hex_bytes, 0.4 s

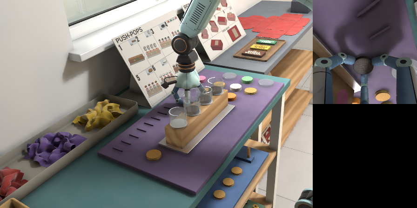R 57 636 1109, 0 100 -1, 13 1 99, 39, tips 0 -32 133, 23 12 132, -22 12 132. Base. Camera 651, -5 48 87, 99 10 0

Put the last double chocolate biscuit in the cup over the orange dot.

8127995A5800800800D4380081A7EE8008008007F3809805800800800
